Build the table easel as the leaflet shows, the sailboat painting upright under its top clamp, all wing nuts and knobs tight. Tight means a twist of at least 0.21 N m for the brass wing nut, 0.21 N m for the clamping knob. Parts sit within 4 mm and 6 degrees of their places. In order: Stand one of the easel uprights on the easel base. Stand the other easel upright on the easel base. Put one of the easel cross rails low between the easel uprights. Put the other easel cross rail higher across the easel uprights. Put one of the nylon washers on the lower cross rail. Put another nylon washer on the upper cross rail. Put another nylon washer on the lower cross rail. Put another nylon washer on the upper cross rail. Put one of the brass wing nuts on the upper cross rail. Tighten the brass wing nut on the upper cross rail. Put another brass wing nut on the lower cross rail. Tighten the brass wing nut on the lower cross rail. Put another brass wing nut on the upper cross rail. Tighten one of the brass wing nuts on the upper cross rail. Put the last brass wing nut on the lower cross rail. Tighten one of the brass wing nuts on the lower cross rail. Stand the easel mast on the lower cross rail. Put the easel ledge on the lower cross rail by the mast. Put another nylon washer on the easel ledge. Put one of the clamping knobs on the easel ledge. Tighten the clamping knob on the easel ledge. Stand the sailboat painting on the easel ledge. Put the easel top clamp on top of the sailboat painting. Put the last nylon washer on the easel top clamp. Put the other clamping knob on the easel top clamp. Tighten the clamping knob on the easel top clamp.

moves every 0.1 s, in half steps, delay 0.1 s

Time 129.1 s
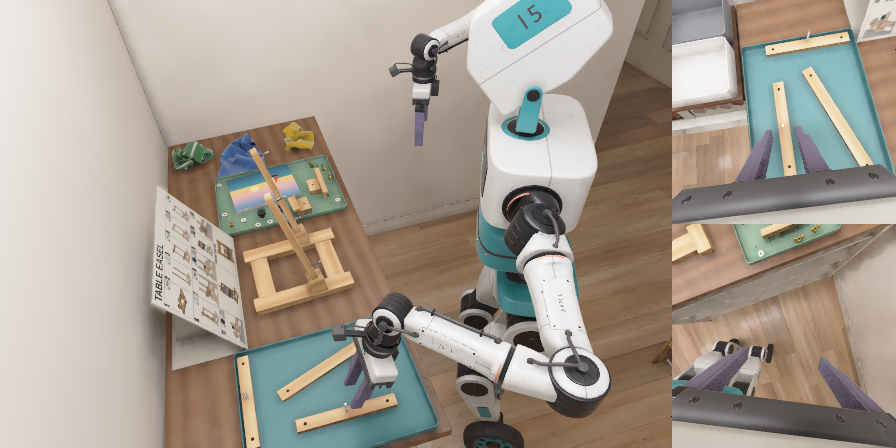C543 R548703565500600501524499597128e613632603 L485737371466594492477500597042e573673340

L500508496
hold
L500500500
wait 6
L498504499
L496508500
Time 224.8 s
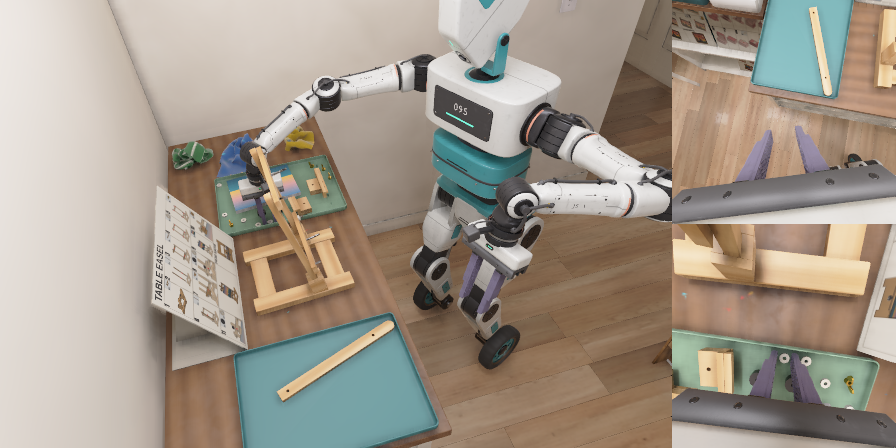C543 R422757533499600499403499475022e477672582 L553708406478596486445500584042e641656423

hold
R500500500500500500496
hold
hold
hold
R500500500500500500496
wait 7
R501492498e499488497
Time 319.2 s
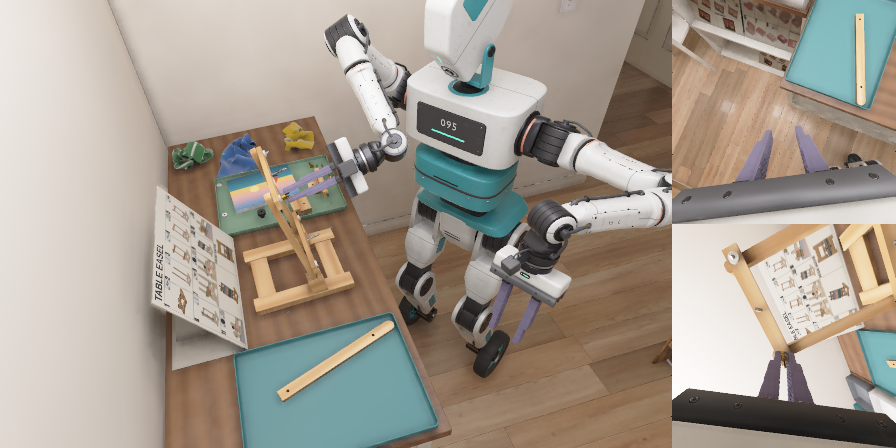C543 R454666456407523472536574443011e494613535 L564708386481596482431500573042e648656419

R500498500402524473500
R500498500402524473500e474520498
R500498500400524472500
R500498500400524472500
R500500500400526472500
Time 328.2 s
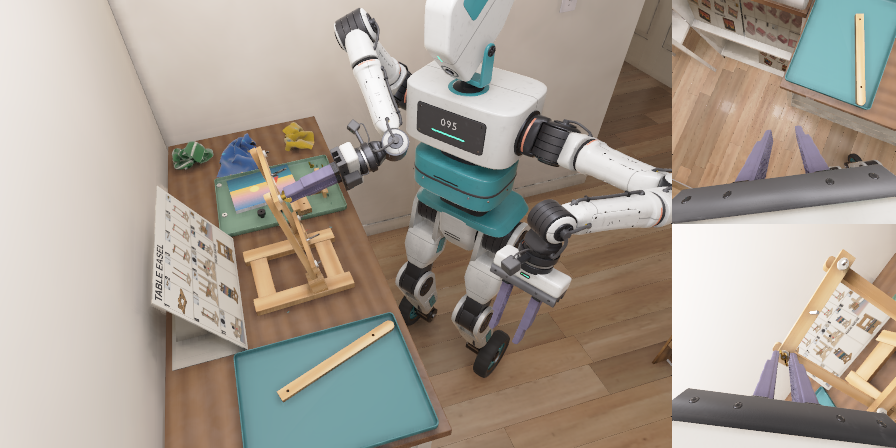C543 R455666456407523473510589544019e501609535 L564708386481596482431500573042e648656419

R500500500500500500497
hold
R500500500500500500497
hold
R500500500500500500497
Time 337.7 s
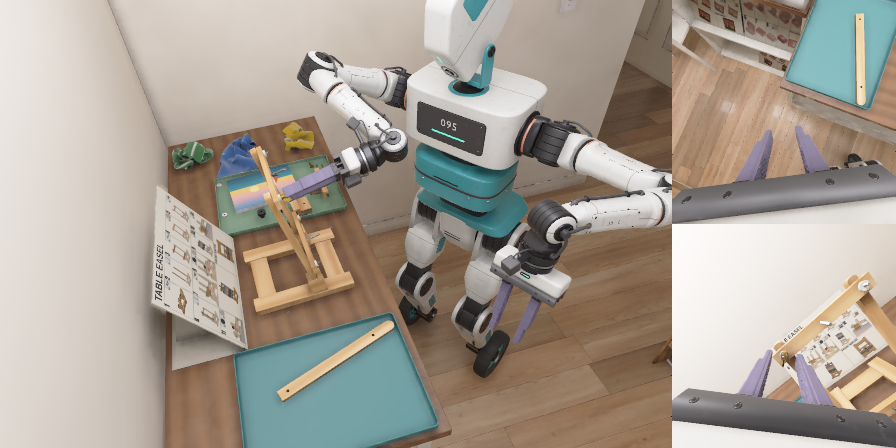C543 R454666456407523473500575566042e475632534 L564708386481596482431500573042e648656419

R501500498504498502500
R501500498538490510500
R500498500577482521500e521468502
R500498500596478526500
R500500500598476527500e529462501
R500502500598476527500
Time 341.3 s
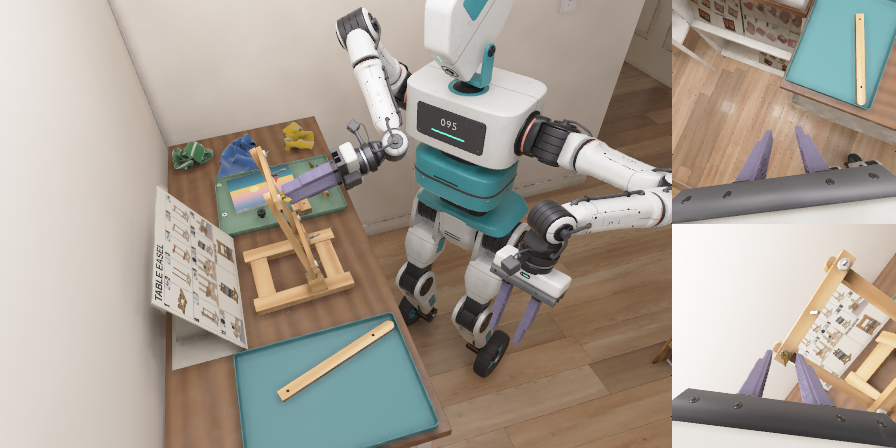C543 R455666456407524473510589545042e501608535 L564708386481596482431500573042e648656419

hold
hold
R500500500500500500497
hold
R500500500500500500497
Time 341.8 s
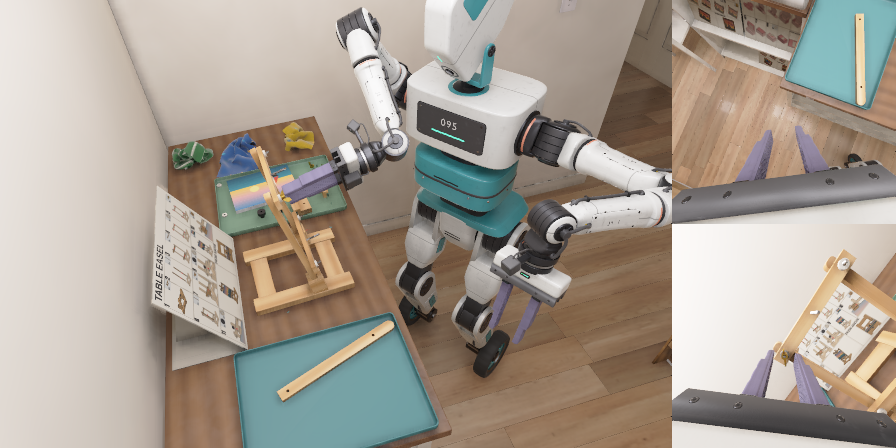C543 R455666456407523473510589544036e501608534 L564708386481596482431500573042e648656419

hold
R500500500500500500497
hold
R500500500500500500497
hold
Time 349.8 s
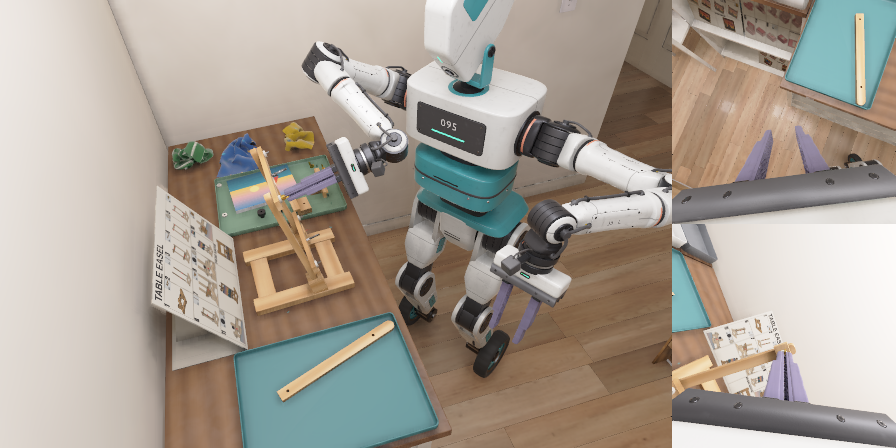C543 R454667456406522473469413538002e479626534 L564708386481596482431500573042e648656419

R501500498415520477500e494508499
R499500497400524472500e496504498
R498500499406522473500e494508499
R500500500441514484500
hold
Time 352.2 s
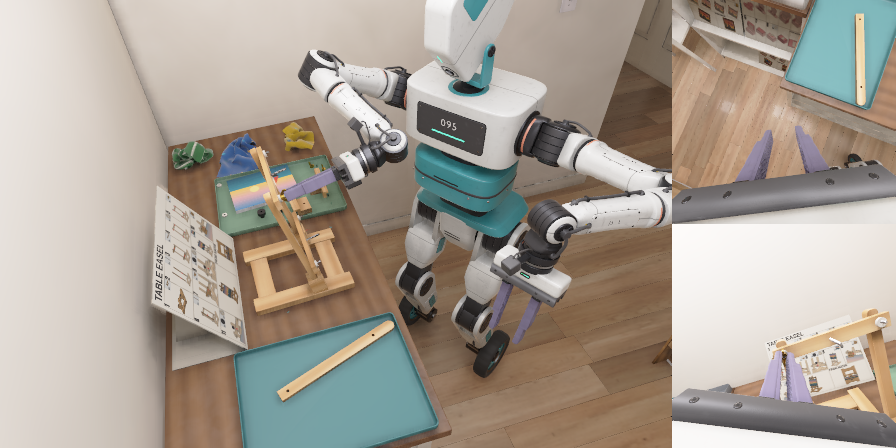C543 R454667456406523473486545588009e476631534 L564708386481596482431500573042e648656419

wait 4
R498500499498500499515
R498500499498500499513
hold
R500500500
hold
hold
hold
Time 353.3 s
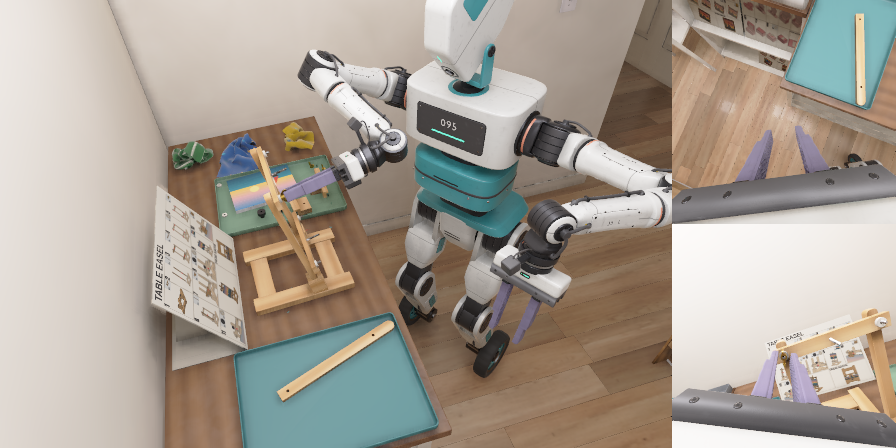C543 R454667456406523473486546588022e476631534 L564708386481596482431500573042e648656419

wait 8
R506498501
R513496502
R524494505e512490495
R532494512e521478495
R534498517504498497500e524466501
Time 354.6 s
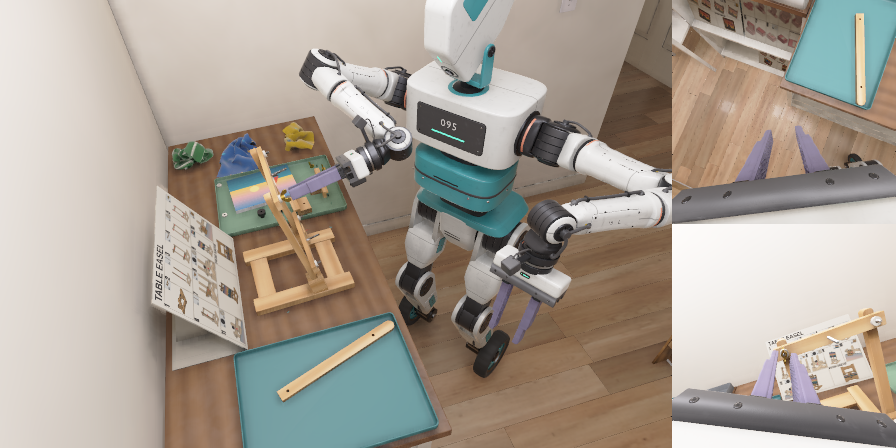C543 R458666457406523473486546588022e477630533 L564708386481596482431500573042e648656419

R532504521507496495500e521462511
R522510531515494492500e513464527
R513518540522492487500e505464543
R508524551529490483500e496466556
R505528556530488481500
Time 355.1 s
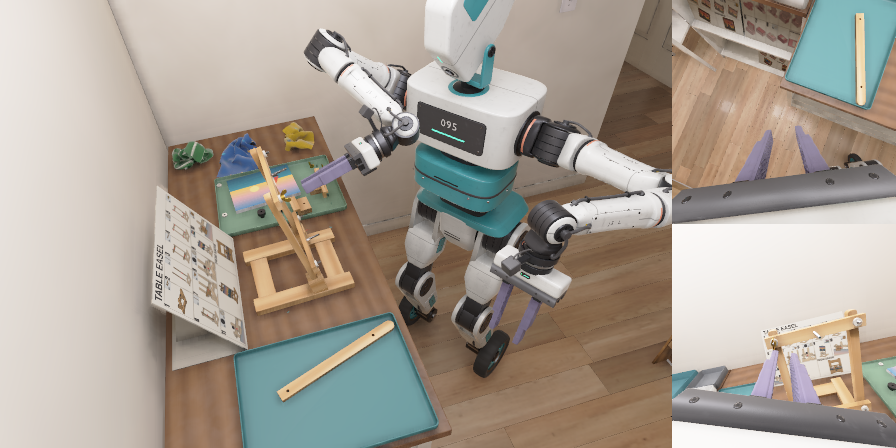C543 R464669465410533472484535592022e481620539 L564708386481596482431500573042e648656419

R503528555530486481500
R504528554531486482500
R504528554530488484500e480500553
R507526553530488484500
R504526554531488482500
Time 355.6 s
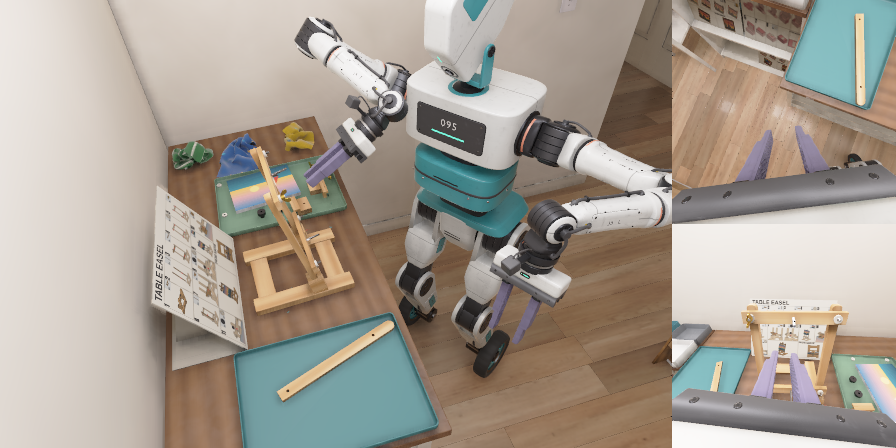C543 R465676481420554473475511596022e475618555 L564708386481596482431500573042e648656419

R502528553530486481500
R499530551527484482500
R497532550526482484503
R494536548524480483500
R488538546522476482500
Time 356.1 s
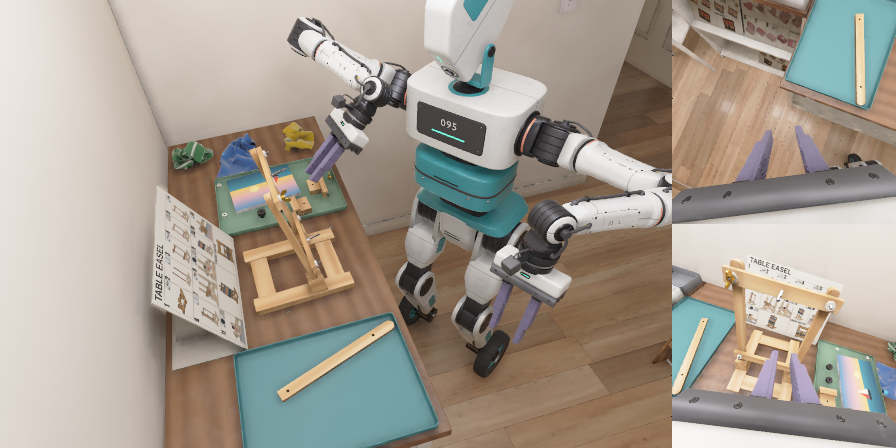C543 R465684495434572479460491591022e468623569 L564708386481596482431500573042e648656419

R487540547522474484497
R490540546520474483500e484538566
R489536544520476483500
R487534543520476483500
R487536547520474483507
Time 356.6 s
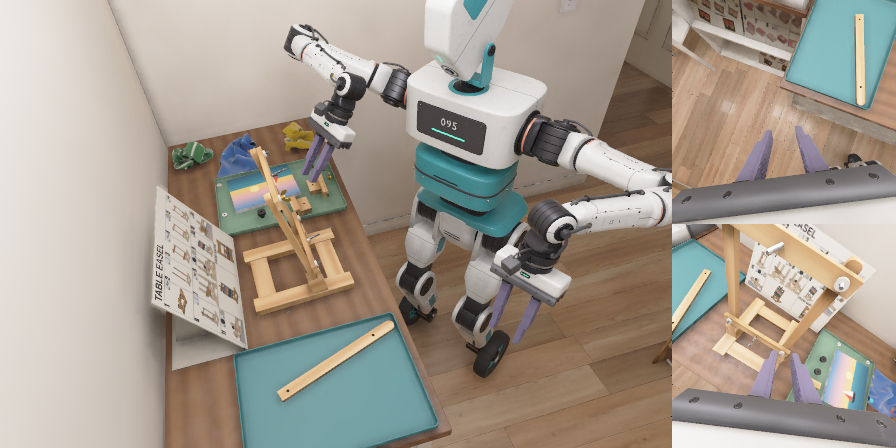C543 R462695507452585480437482576020e462634587 L564708386481596482431500573042e648655419

R488534550520474483497
R489534548522474484500
R490534546522474484500
R490534546520474483500
R491536549520472483500
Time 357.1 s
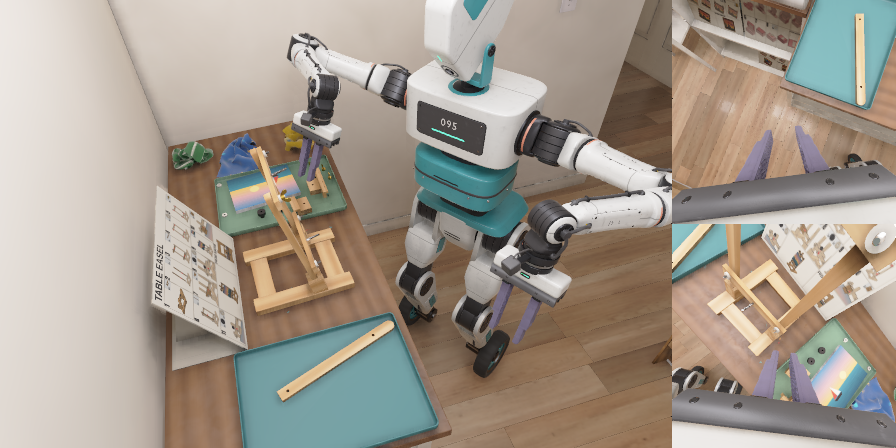C543 R459704520470595488418481554017e461645601 L564708386481596482431500573042e648656420

R492540552518472487500
R490544551515470488500
R489550553511468488500
R489556557507466490500
R493558559506466492503
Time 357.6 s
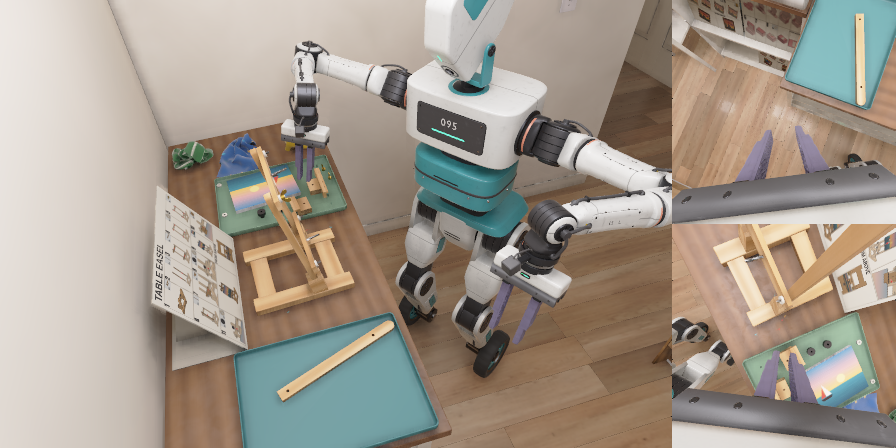C543 R456716534486599494404488526017e464656611 L564708386481596482431500573042e648655420

R495558558507466490500
R492558556507466490500
R487556556506466492497
R486552558506468492500
R488546559505470494500
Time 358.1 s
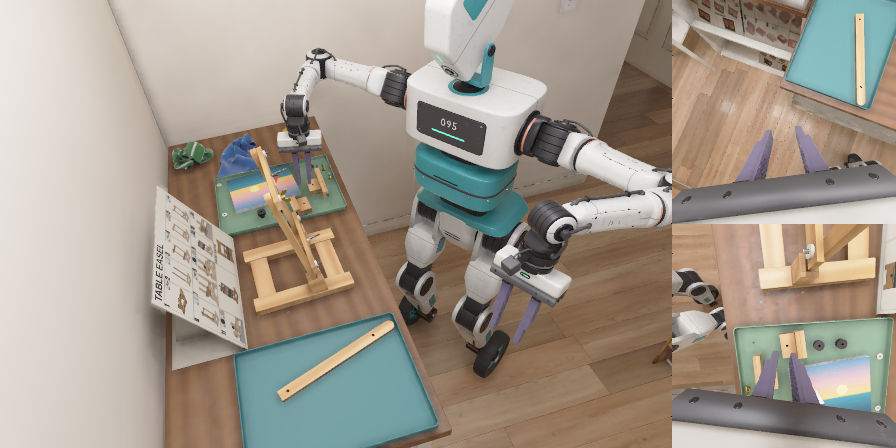C543 R453732550496600497400496493020e471668624 L564708386481596482431500573042e648656420

R491540554504476496500e529532526
R494536544504480497500
R495526531503486499500
R498516521502492501500
R499508511
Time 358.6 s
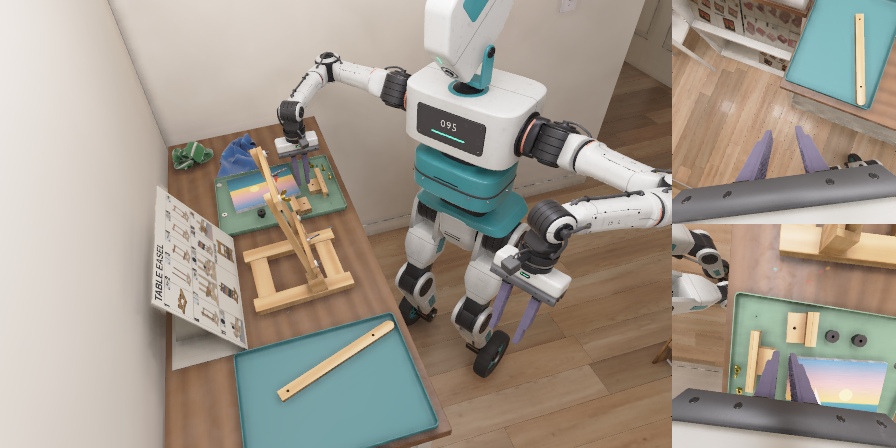C543 R451741562500600500403500474017e478675631 L564708386481596482431500573042e648656419

R499502502500500500503
R500500500
hold
hold
R500500500500500500497
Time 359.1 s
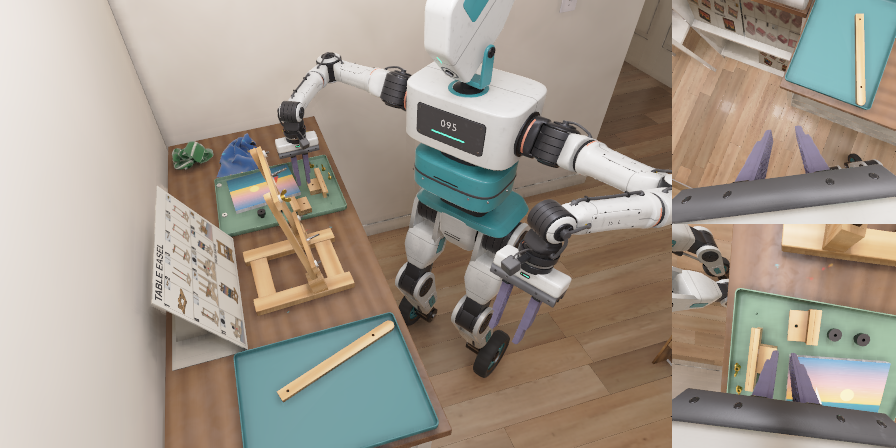C543 R451742563500600500403500474020e479676632 L564708386481596482431500573042e648656419

hold
hold
B496500500
B484500500
B468500500
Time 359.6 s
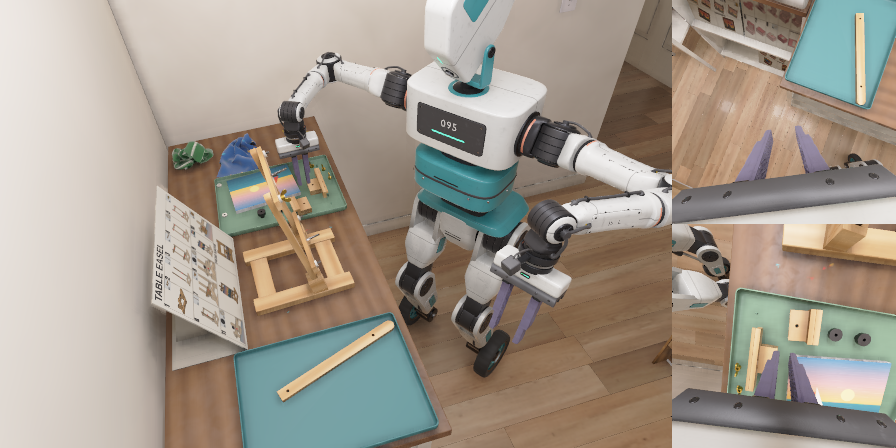C543 R451742564500600500403500474017e480675632 L565708387481597482431500573042e648656420

B454500500
R503498504499500502503 B448500500
B449500500
B458500501
R498500499500500500497 B472500501
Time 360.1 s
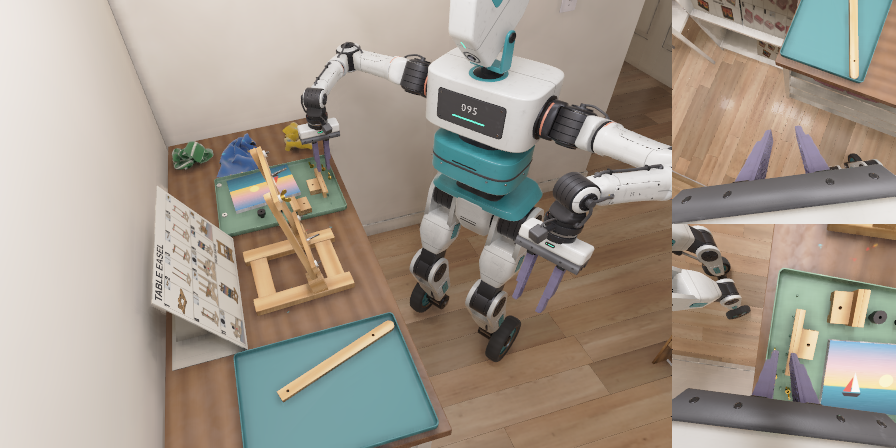C543 R469742582499600500403499474020e496676649 L583708405481596482431500573042e664656436

B489500500
R497502496
hold
hold
hold
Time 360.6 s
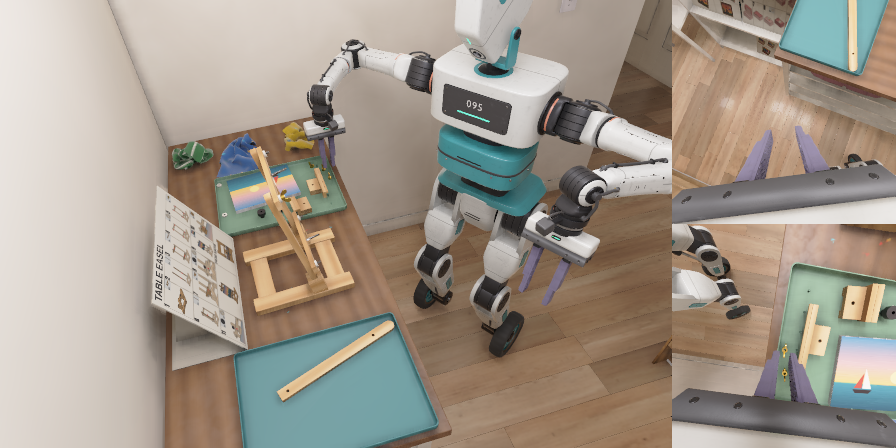C543 R472742585499600500404499474017e501676654 L586708408481596482431500572042e670656442

hold
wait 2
R500500500500500500503
hold
hold
R500500500500500500497
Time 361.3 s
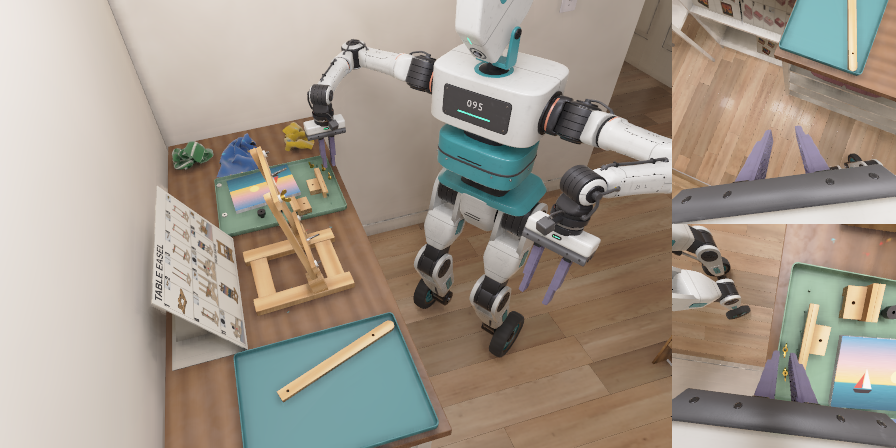C543 R472742585499600500403499474020e501676654 L586708408481596482431500572042e670656442

hold
hold
hold
hold
R500506500
R497514501
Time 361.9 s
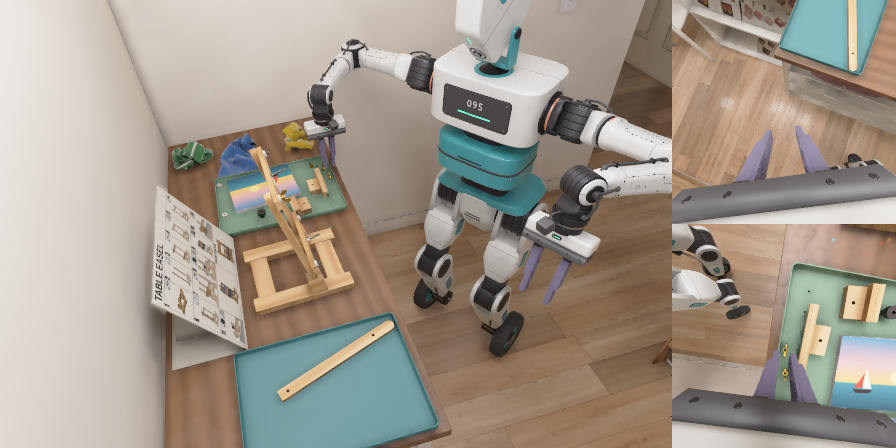C543 R472742585499600500404499474017e501676654 L586708408481596482431500572042e670656442

R496524500500500500503
R494528499
R496526500
R498524499500500500497
R501522498
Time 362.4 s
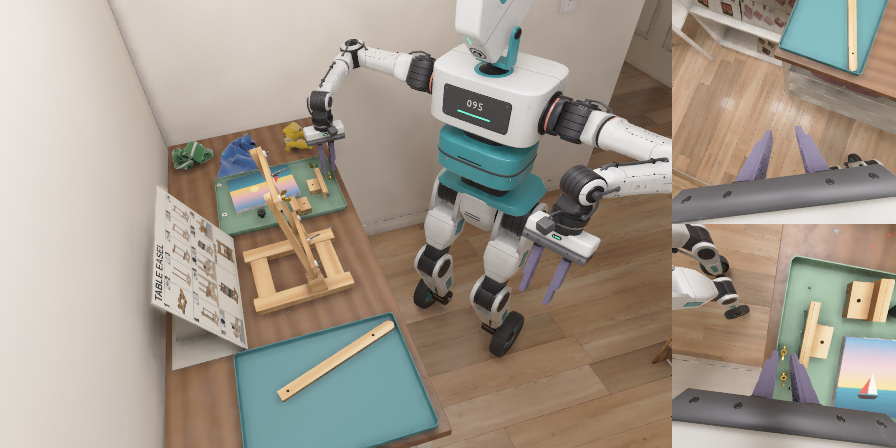C543 R471748585499600500403499474020e500675653 L586708408481596482431500572042e670656442

R503518499
R501514498
R500510500
R498506499
hold
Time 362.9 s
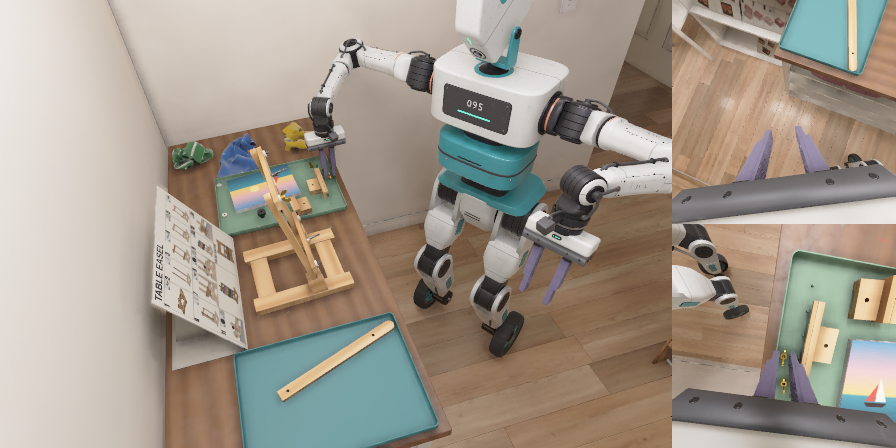C543 R471753585499600500403499474017e500674653 L586708408481596482431500572042e670656442

R500500500500500500503
hold
hold
R500500500500500500497
hold
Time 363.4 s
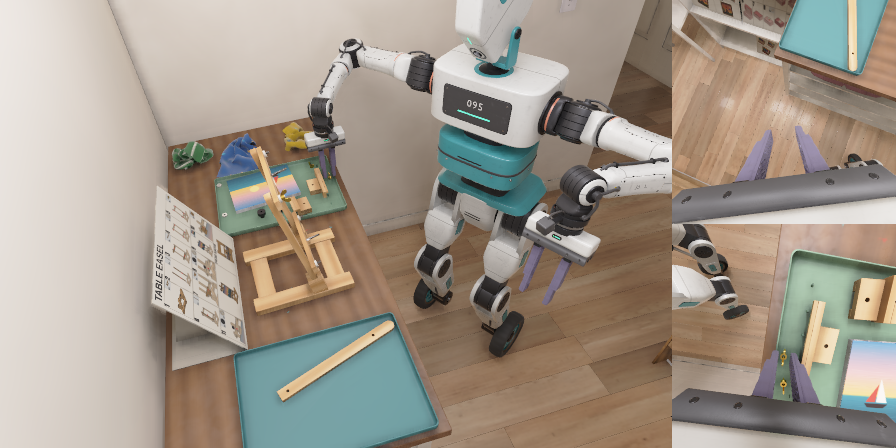C543 R471753585499600500403499474021e500674653 L586708408481596482431500572042e670656442

hold
R500500500500500500497
hold
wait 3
R502500501
R502500501500500500497
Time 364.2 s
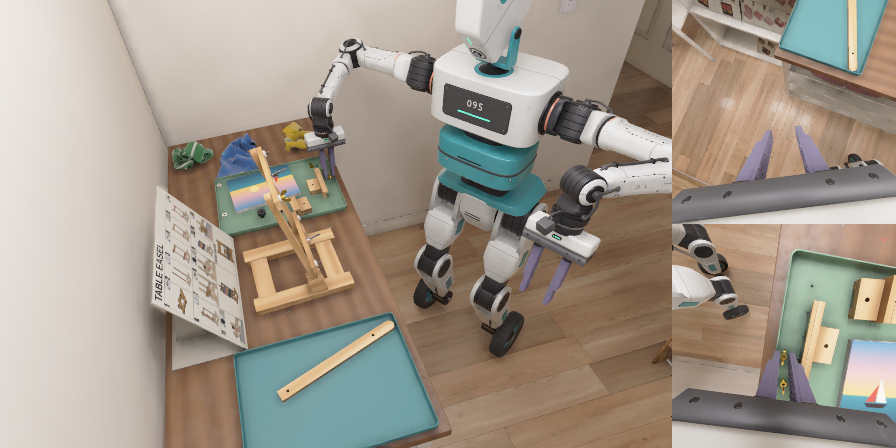C543 R471753585499600500403499474015e500674653 L586708408481596482431500572042e670656442

hold
hold
hold
R500500500500500500497
hold
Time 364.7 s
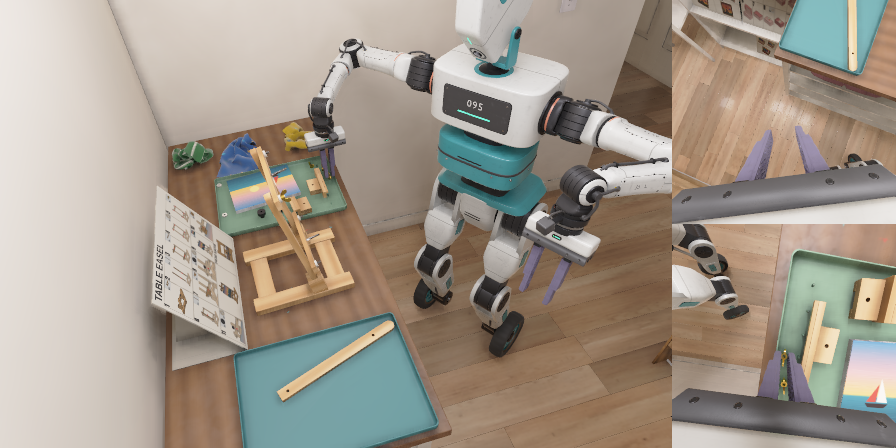C543 R471753585499600500403499474008e500674653 L586708408481596482431500572042e670656442

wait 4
R500500500500500500503
R500500500500500500503
R500500500500500500503
R500500500500500500497
hold
R500500500500500500497
hold
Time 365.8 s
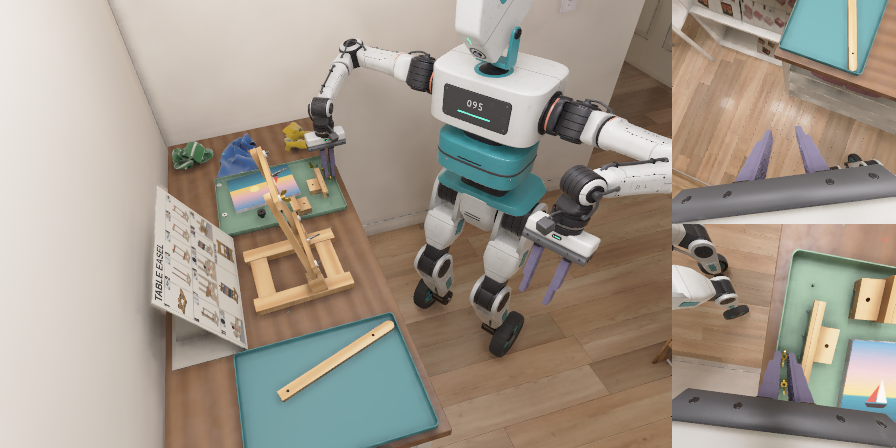C543 R471753585499600500403499474011e500674653 L586708408481596482431500572042e670656442

hold
R500500500500500500504
hold
hold
hold
hold
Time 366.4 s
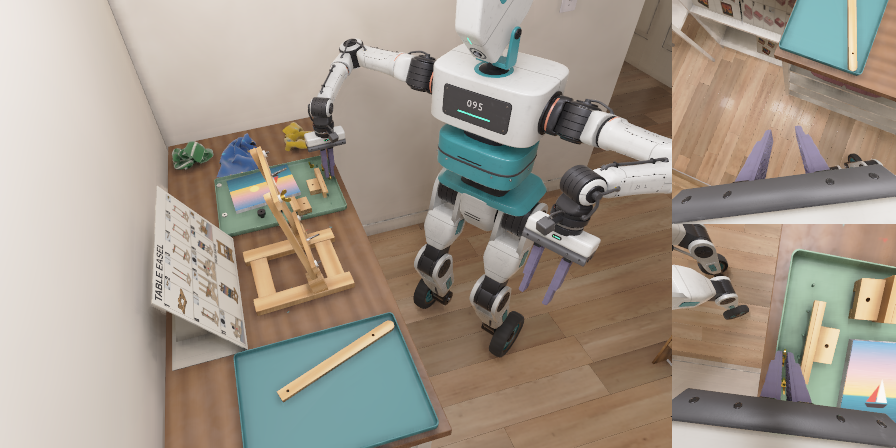C543 R471753585499600500403499474007e500674653 L586708408481596482431500572042e670656442

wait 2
R500502500
R500506500
R500508500
R499506502
hold
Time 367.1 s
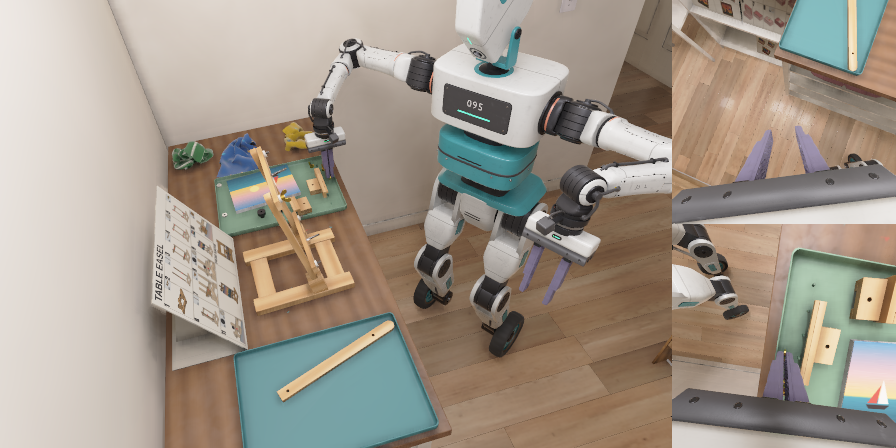C543 R471754585499600500403499474003e500674653 L586708408481596482431500572042e670656442

R502502501
R502502501500500500497
R500500500
hold
R500500500500500500506
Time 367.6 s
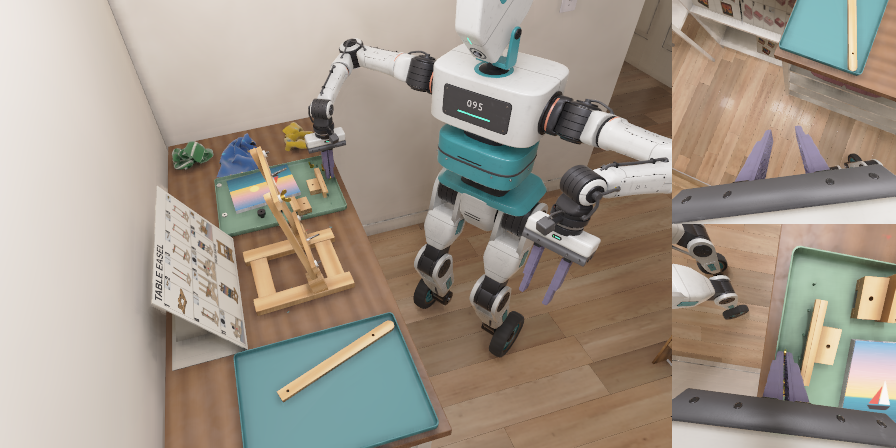C543 R471754585499600500403499474003e500674653 L586708408481596482431500572042e670656442

R500500500500500500506
hold
hold
hold
hold
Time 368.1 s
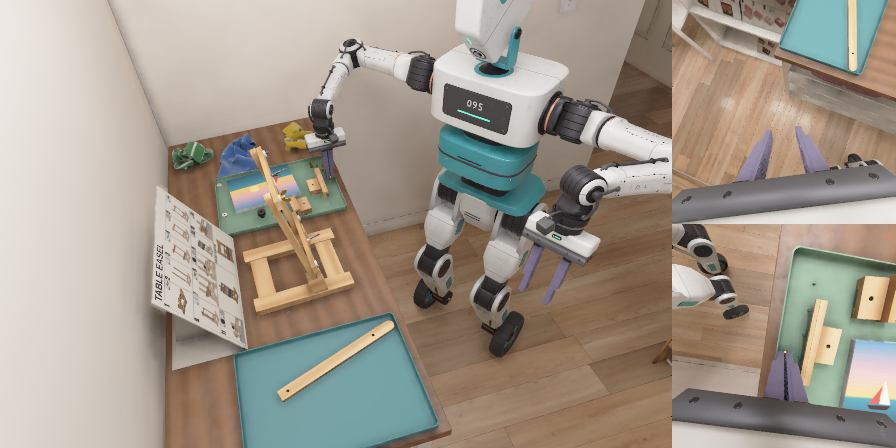C543 R471754585500600500403500474002e500674653 L586708408481596482431500572042e670656442

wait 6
R500492500
R500482500
R502470501
R503462499499498502500
R502456492501492503500
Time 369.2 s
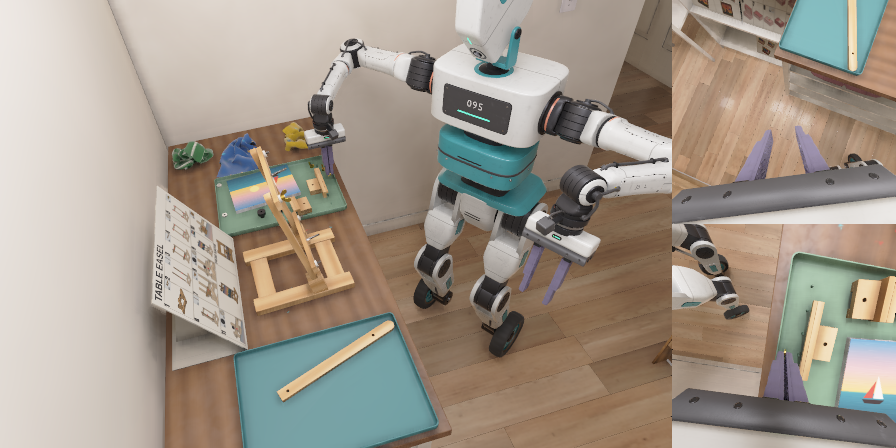C543 R472749585499600500404499474002e500675653 L586708408481596482431500572042e670656442

R500458482500486504500
R497464467501478507500
R495472457500472509500
R496478451499468511500
R497480449498466513500
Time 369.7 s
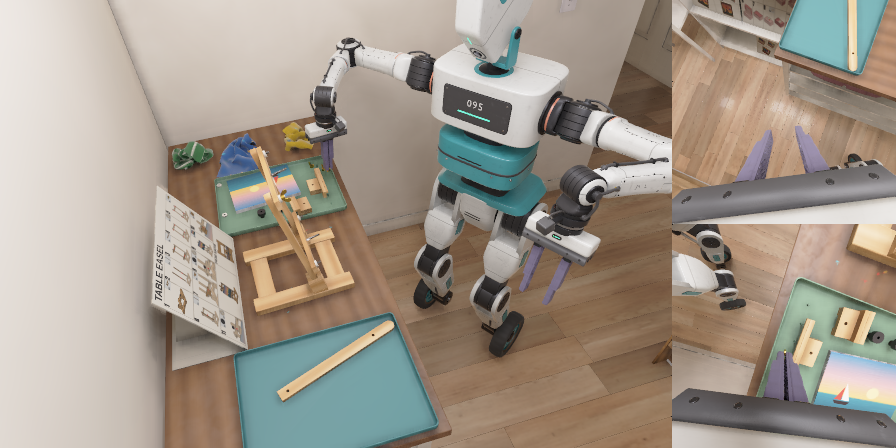C543 R471740577493600499410493456002e497672650 L586708408481596482431500572042e670656442

R495482448500466513500
R493482447499466515500
R491484451501468516500
R491484455503470520500
R495488457505470521500
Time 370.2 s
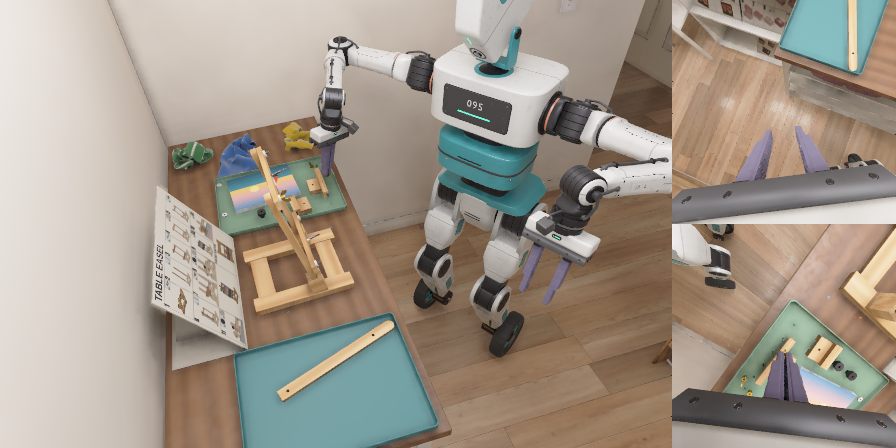C543 R469735563480598495430482430002e489667642 L586708408481596482431500572042e670656442

R494490459504470522500
R494492459506472523500e479476462
R493490461506472523500
R494488459506472523500
R496490460506472523500
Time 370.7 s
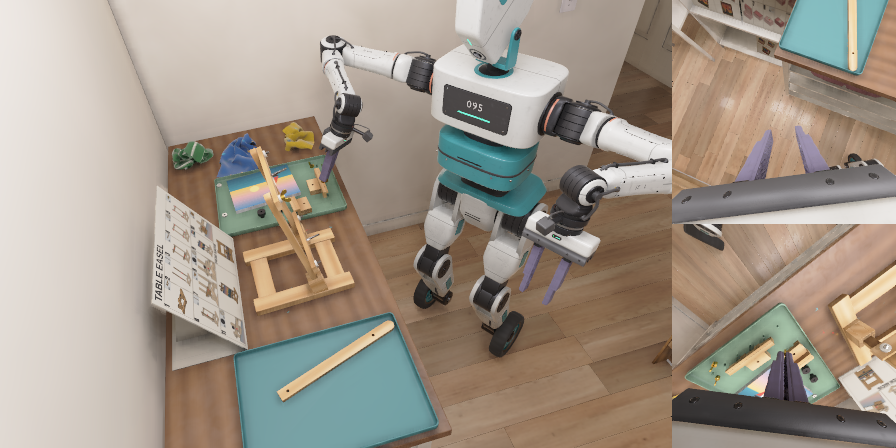C543 R468732552460592492457474413002e483661631 L586708408481596482431500572042e669657442

R494490459506470523500
R494488459505470521500
R497488458507472521500
R496490460508474524500
R495490462510476525500
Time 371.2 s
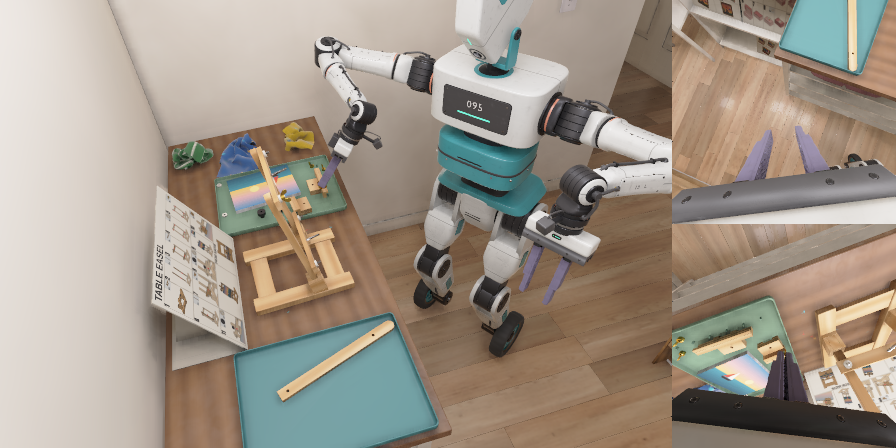C543 R467729540445582485488474404002e479657620 L586708408481596482431500572042e669656442

R494490463514478525500
R497494467516480526500
R497496467518480527500
R496494469518480527500
R497496471518480527500e499486432
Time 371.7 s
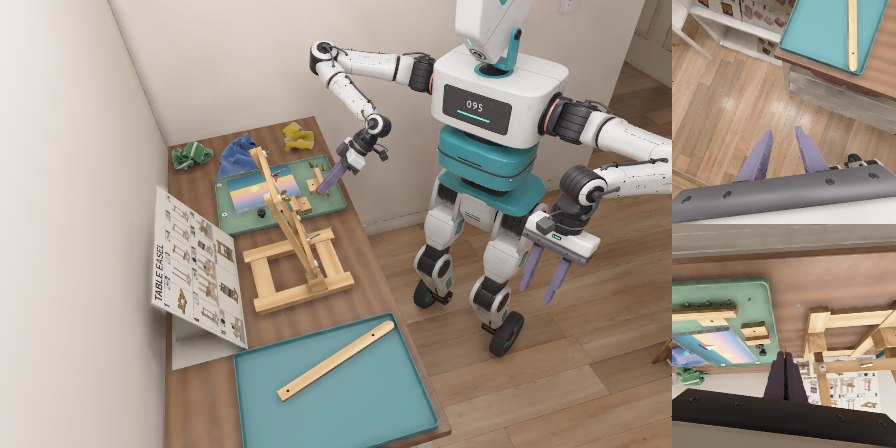C543 R466727531429568483513488402002e476654603 L586708408481596482431500572042e669656442

R499496470516480526500
R500494469516482526500
R500494469519482525500
R500494469519480525500
R500494469518480527500
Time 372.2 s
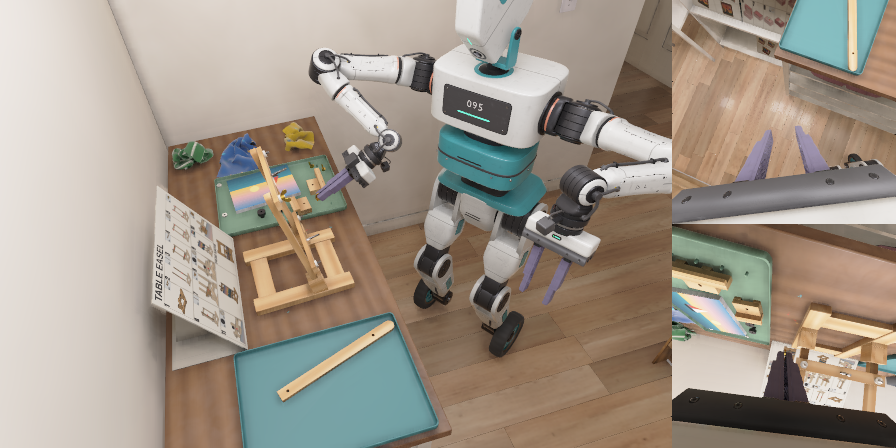C543 R465725522418552478531510405002e477652585 L586708408481596482431500572042e670656442

R499496470519482525500
R499494470521486524500
R501494471523486525500
R498496472525488526500
R497500474526490524500
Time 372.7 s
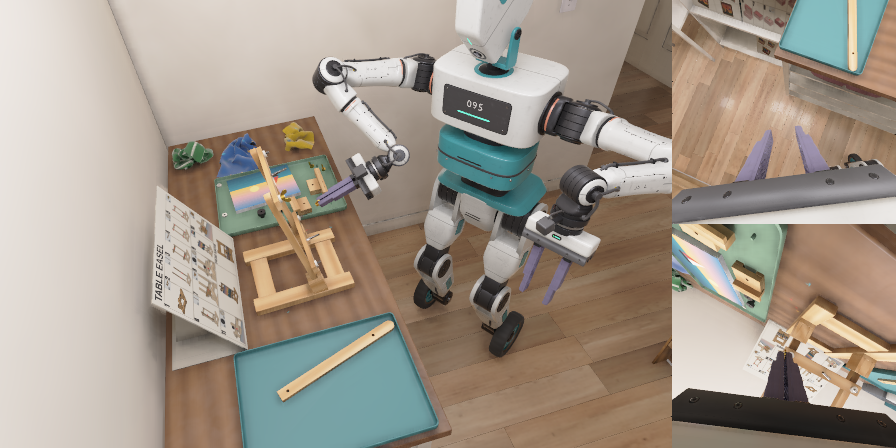C543 R466724514410536474539536415002e481652569 L586708408481596482431500572042e669656442

R499502475525490522500
R499500479523490521500
R493502483523490516500
R487504487521492513500
R480506490519494507500
